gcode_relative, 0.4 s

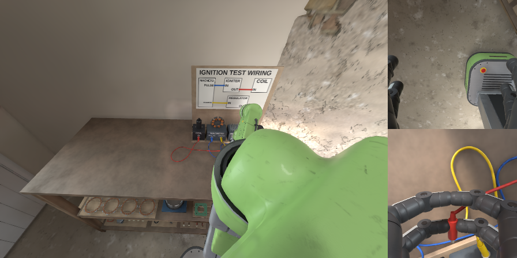R 229 -594 65, -2 7 -100, 97 24 0, 0, tips 18 -6 129, 18 4 129, -18 11 129, -18 -11 129. L 426 363 -19, 0 0 -100, 0 -100 0, 126, tips 18 74 147, 18 -74 147, -18 -74 147, -18 74 147. Base. Head -48 42. Camera 82 -67 674, 50 -55 -67, -74 -67 0

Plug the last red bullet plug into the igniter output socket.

T1 G91 G1 X0.1 Y0.4 Z0.3 A0.0 B0.0 C0.0 S0.2
T2 G91 G1 X0.1 Y0.4 Z-0.2
M100 (base) -31.3 -20.7 -6.4
